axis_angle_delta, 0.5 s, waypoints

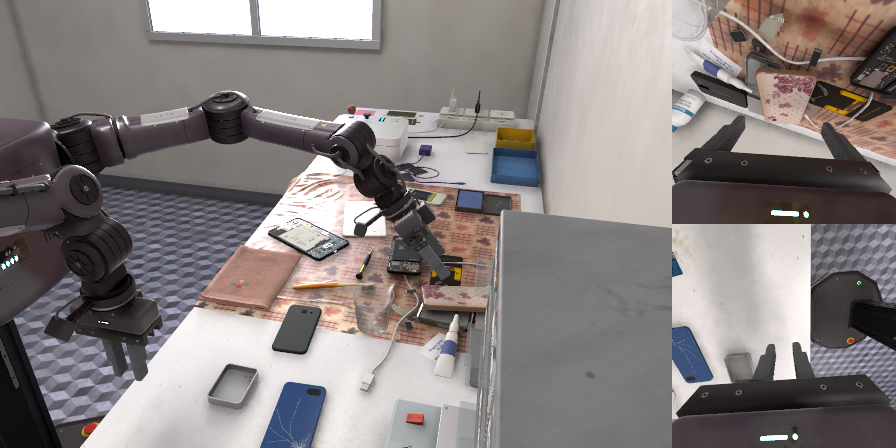R 371 -99 98, 0 0 -100, -100 -1 0, 24. L 780 318 92, 65 -6 -76, -15 97 -21, 110. Camera 831 -590 670, -24 84 -49, 96 27 -1

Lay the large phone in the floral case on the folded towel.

right position: 0.1 0.0 0.0
left position: 6.0 0.0 -4.7; rotation: 0.38 -0.19 0.91 0.4
